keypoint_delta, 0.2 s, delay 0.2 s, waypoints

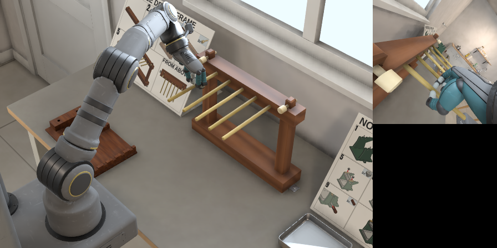R 10 1026 1298, 7 99 -7, 62 -10 -78, 1, tips 14 28 90, 16 46 92, 5 37 54. Base. Camera 1280, -1 67 75, 100 2 0

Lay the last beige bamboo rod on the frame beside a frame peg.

R506500506502500496497501503t500504498i500497498m500500500 B500499500
